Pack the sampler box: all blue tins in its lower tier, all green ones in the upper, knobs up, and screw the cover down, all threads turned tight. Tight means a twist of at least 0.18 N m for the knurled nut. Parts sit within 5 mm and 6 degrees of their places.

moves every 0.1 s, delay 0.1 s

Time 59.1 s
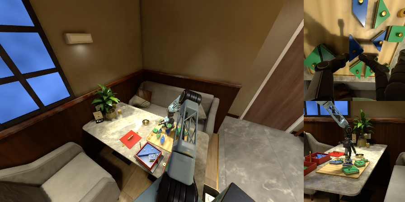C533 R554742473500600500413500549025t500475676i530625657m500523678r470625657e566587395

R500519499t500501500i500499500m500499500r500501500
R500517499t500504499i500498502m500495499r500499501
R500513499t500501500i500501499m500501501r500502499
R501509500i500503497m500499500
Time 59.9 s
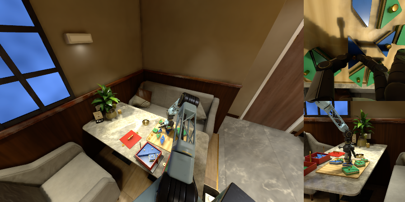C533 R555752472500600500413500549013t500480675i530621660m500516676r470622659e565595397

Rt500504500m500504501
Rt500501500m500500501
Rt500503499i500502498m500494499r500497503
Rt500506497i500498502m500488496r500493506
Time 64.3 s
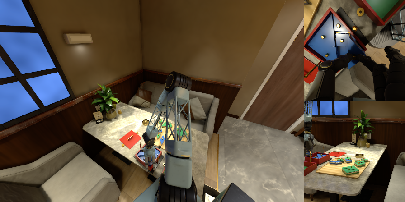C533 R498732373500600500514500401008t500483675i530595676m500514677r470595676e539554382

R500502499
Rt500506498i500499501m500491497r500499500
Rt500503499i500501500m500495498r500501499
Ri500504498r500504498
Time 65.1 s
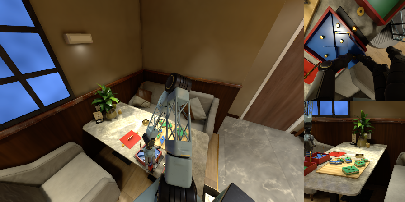C533 R498733373500600500514500401009t500483676i530600673m500515678r470601673e540556384

R502509502
R501511501
R501511499i500502500r500501499
R501509497i500501500m500493497r500500499
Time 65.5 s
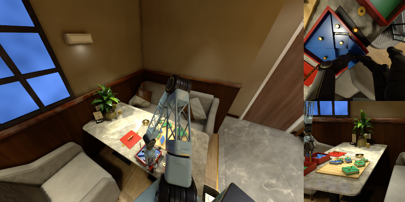C533 R498737374500600500514500401009t500483676i530601673m500515678r470602673e541560386

R501506497t500505498i500498501m500491497r500498500
R500503498t500506498i500495502m500490496r500496502
Rt500507497i500495502m500489495r500495502
R499500500t500508497i500496502m500488495r500496502
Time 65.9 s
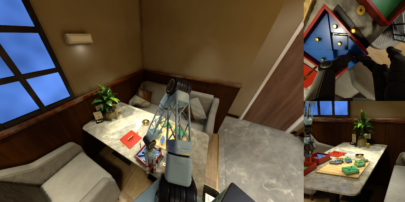C533 R499739373500600500514500401009t500483676i530599674m500514677r470599674e543564389

Rt500509497i500497502m500486495r500497502
hold
R500500500i500498501r500498501
hold
hold
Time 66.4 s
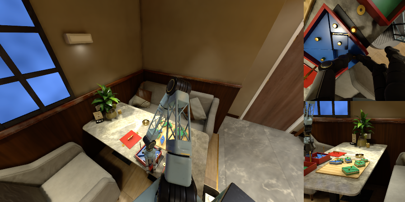C533 R499739373500600500514500401008t500483676i530595676m500514678r470595676e542564389

R500502500
R500506499
R500510499
R500511499
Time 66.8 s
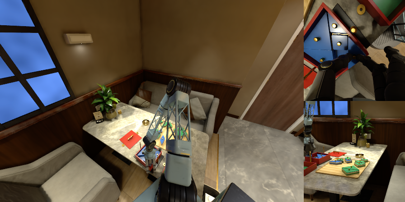C533 R499741373500600500514500401008t500483676i530594676m500514678r470594676e543565390

R501512500
R501513500
R500513500
R500511499
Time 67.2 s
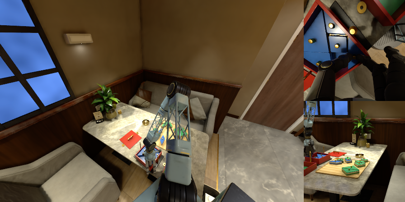C533 R499746373500600500514500401008t500483676i530594676m500514678r470594676e544572393

R500508499
R500504500
R500502500t500507497m500488495
Rt500508497m500487494
Rm500486494
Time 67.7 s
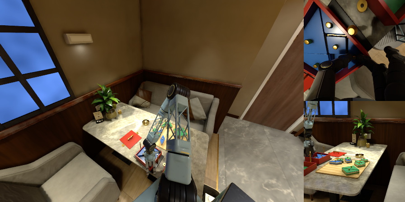C533 R499748373500600501514501401008t500483676i530594676m500514677r470594676e545576395

hold
Rm500487494
Rt500504499m500494498
Rt500499500m500500501
R500501500m500501500
Rt500499500
R500501499t500499500m500501500
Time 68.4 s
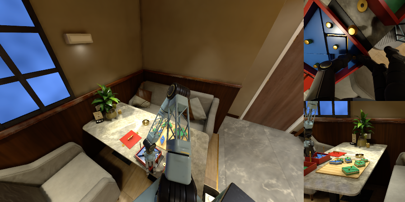C533 R499748373500600500514500401010t500481676i530594676m500515678r470594676e545576395

Rt500499500m500502500
R500499499t500498499m500504500
R500496499t500498499m500505500
R500487500500501500500e501487493
R501476501t500499500m500504501
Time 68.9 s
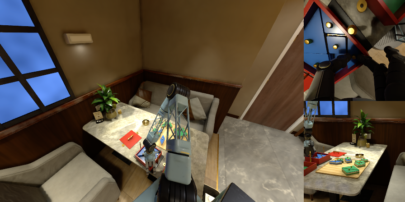C533 R499747373500600500514500401015t500479675i530594676m500518677r470594676e545575395

R503466508500505500500t500496501i500513494m500504501r500513494e501461477
R506461517500511500500i500517491r500520489e501453470
R511464530500518500500i500521487r500523486e501455469
R514474544500526500500t500498500i500517487e506470477
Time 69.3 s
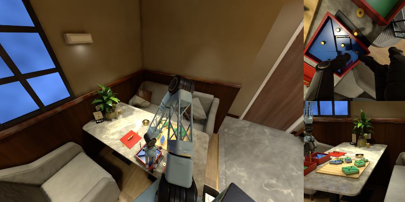C533 R500735376500600501506500400022t500477676i530605672m500521678r470605671e546560386

R517485555500533500500i500513490m500501500r500511491e517489488
R519492562500536500500i500508493
R520496562500536501500r500504496
R519497561500536501500i500502498r500505496
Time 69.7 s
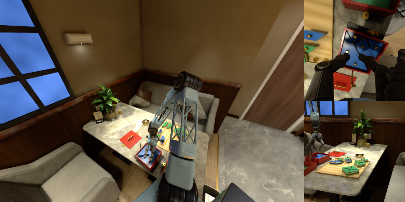C533 R507727400500600500458500409025t500475676i530623658m500523678r470620661e551553380

R520497561500536500500
R520497561500536500500e516516506
R519497562501536500500e511517507
R519497562501536499500e507517509
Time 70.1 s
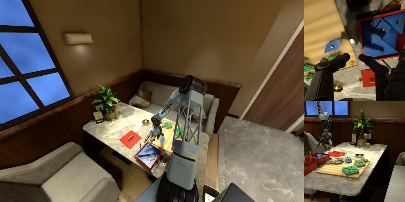C533 R514726422500600499422499438025t500475676i530624657m500523678r470624657e560559381

R519497563501536499500e501518512
R519498562501536500500
R519499561501536500500
R519500560501535499500
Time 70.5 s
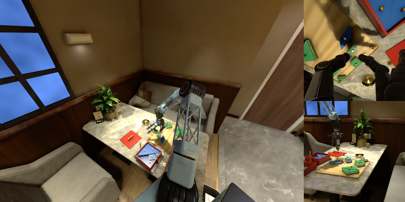C533 R522725451500600499400500492025t500475676i530624657m500523678r470625657e563568386

R517509555501532499500
R513524544501525500500
R510535529501516500500
R505535515501508499500
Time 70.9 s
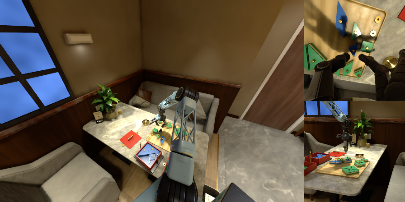C533 R529731472499600499406500534025t500475676i530624657m500523678r470625657e559580394

R501526506e497520508
R500515501
R501508500
R500504500
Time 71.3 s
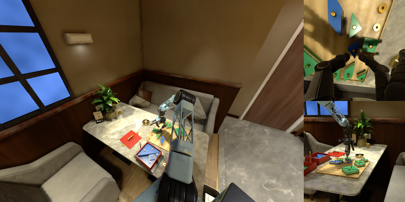C533 R529740475500600499408501538025t500475676i530624657m500523678r470625657e558590398

R500502499501500500500
hold
hold
hold
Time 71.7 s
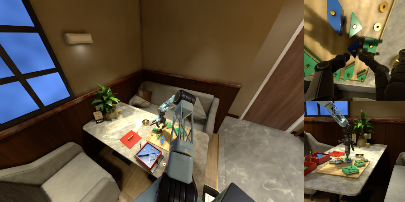C533 R529741475500600500408500538025t500475676i530624657m500523678r470625657e558590398

R500506500t500501500m500498500
R501511499500501500500m500498499
R501517499t500505499i500497503m500493498r500497502
R501518499500501500500t500502500i500501500m500499500r500499500
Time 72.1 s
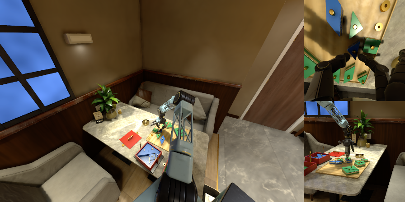C533 R530744475500600500408500539022t500475676i530624657m500521678r470625657e558592399

R500517499t500503499i500499501m500496499r500499501
R500514500t500500501i500501499m500501501r500502498
R500510500t500501500m500499500r500501499
R501506500t500504499i500498502m500495499r500497503
